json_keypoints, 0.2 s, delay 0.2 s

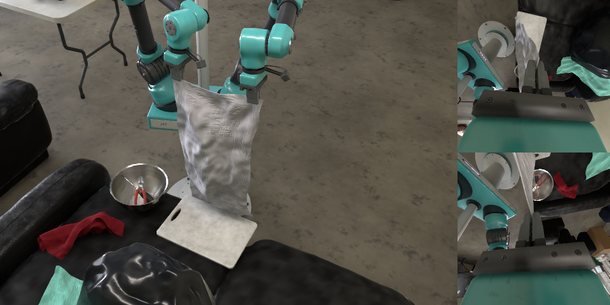R 429 -8 1243, 2 -11 -99, 93 -35 5, 2. L 531 262 1245, 9 6 -99, 93 -35 7, 2. Camera 1647 305 2057, -72 -8 -69, -12 99 1
{"right": {"points": [427.7, 5.2, 1362.0, 419.3, -4.1, 1242.1, 439.7, -11.9, 1243.3]}, "left": {"points": [519.9, 255.4, 1364.8, 541.1, 258.2, 1246.2, 520.6, 265.9, 1244.7]}}

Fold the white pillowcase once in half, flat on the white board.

{"right": {"points": [450.3, -3.2, 1363.1, 443.7, -13.3, 1243.3, 462.4, -20.4, 1244.5]}, "left": {"points": [543.5, 245.9, 1366.4, 564.2, 248.8, 1247.9, 545.5, 255.9, 1246.5]}}
